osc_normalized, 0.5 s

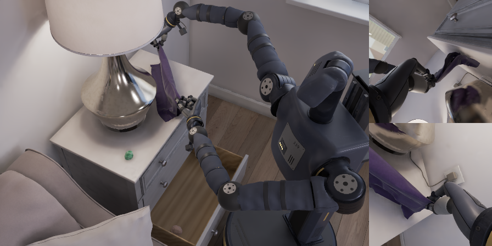R 381 -791 872, -1 -20 -98, 100 -1 0, 0, tips 14 40 125, 26 49 125, 6 50 126, -10 43 56, -22 42 51. L 384 -429 862, 48 -87 9, 83 49 26, 0, tips 13 -39 125, 24 -48 125, 6 -49 127, -10 -43 56, -22 -42 51. Camera 692 661 2007, -19 -63 -75, -96 28 1

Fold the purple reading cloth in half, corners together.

[-0.030, -0.003, -0.030, 0.000, -0.007, -0.014, 1.00, 0.000, 0.000, 0.000, 0.000, 0.000, 0.000, 0.000, 0.000, 0.000, 0.000, 0.000, 0.000, 0.000, 0.000, 0.000, -0.026, -0.005, -0.024, 0.000, 0.000, -0.001, 1.00, 0.000, 0.000, 0.000, 0.000, 0.000, 0.000, 0.000, 0.000, 0.000, 0.000, 0.000, 0.000, 0.000, 0.000, 0.000]
